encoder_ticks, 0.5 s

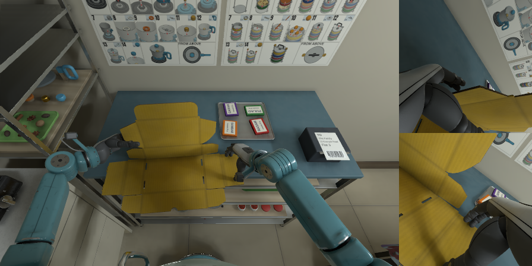R joints 9 18 -26 103 16 -59 22, 440 -117 18, -1 21 -98, 98 19 3, 80, tips 16 -1 124, 21 95 125, 4 94 125. L joints 7 17 6 84 88 -59 40, 485 196 120, 15 -99 7, -82 -9 57, 96, tips 15 12 123, 21 -105 124, 4 -106 125. Torso joints 392. Base. Head 0 52. Camera 115 0 621, 62 0 -79, 0 -100 0
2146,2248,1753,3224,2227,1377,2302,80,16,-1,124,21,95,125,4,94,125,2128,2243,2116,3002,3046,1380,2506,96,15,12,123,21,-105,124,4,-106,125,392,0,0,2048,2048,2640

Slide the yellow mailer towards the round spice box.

2088,2098,1899,3203,2192,1354,2116,65,18,8,125,21,94,125,2,94,127,2131,2244,2114,3001,3045,1380,2508,96,15,12,123,21,-105,125,4,-106,126,391,0,0,2048,2050,2640
